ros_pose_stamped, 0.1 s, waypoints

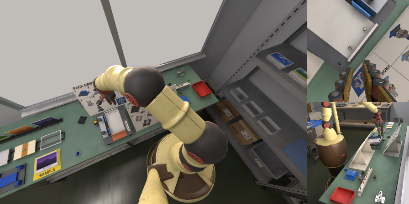R 481 448 189, 11 9 -99, 54 83 13, 19. Base. Camera 41 189 947, 47 -7 -88, -13 -99 1
pose: {position: {x: 0.4812, y: 0.4484, z: 0.1889}, orientation: {x: 0.285, y: 0.956, z: 0.058, w: 0.040}}
gripper: {position: 0.0190}
base: {forward: 0.0000, left: 0.0000, turn_left: 0.000}

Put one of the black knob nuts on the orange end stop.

pose: {position: {x: 0.5197, y: 0.4163, z: 0.1926}, orientation: {x: 0.209, y: 0.976, z: 0.052, w: 0.040}}
base: {forward: 0.0006, left: -0.0006, turn_left: 0.000}
